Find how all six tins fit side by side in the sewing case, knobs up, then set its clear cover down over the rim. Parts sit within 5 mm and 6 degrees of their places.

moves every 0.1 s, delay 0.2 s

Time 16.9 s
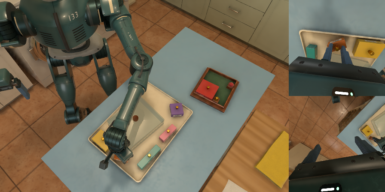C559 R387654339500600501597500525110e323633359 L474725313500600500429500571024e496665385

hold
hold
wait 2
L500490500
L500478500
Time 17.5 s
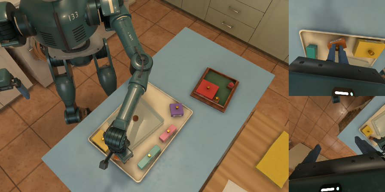C559 R387654339500600501597500525110e323633359 L474725313500600499429500571011e496665385

L500465501
L502459503
L514462510500498500500
L527471518500495500500
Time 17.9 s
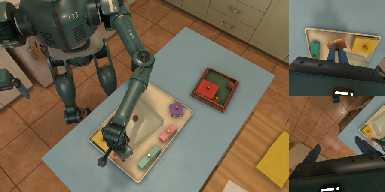C559 R387654339500600501597500525110e323633359 L474714313500600499430500571011e498661385

L539482525500491500500
L545489529501488501500
L547495531501486501500
L547498532501486500500
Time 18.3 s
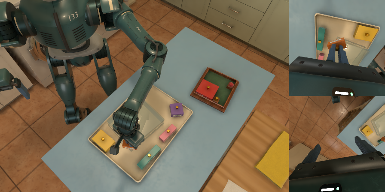C559 R388654339500600501597500525110e323633359 L487703321500600499423501564011e510655391

L548499533501486500500
L548499532500485500500
L547499532500485500500
L546499532500485500500
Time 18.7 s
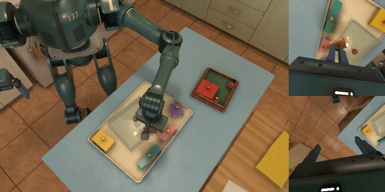C559 R387654339500600501597500525110e323633359 L507702334499600499411500546011e525655405

L547499531501485500500
L547500531501485500500
L547500531500485500500
L546500531500485500500
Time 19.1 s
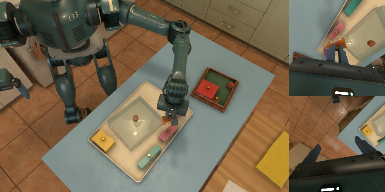C559 R387654339500600501597500525110e323633359 L528702347499600499403500526011e536656421

L546500531500485500500
L547500532500485499500
L548500532500485499500
L548500532501486500500
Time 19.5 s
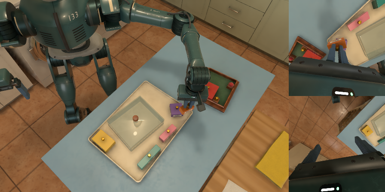C559 R387654339500600501597500525110e323633359 L548702360499600499400499503011e541655434

L548500531501486500500
L548500531500485500500
L547502532500485499500
L546504532500485499500
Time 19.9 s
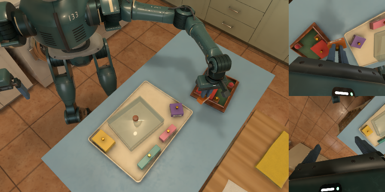C559 R387654339500600501597500525110e323633359 L569702374500600500402500482011e543655444

L544508529500487500500
L539512526500489500500
L527515518500492499500
L516516510500495499500
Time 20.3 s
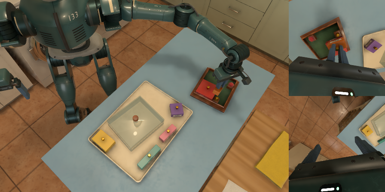C559 R387654339500600501597500525110e323633359 L588704386499600499408499462011e543655447

L507512504
L501508501
hold
L500502500
